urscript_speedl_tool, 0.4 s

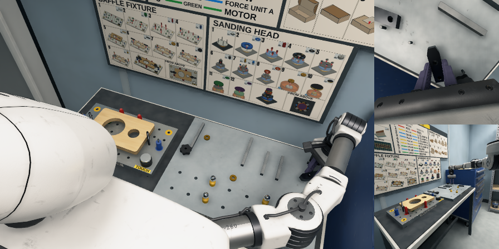R 403 841 544, -19 98 -6, -32 0 95, 24. Base. Camera 887, 0 74 67, 100 0 0

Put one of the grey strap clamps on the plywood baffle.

speedl(in_tool([0.011, 0.001, -0.040, 0.00, 0.00, 0.00]), a=5)
rq_move(231)
set_base([0.000, 0.000, 0.000])
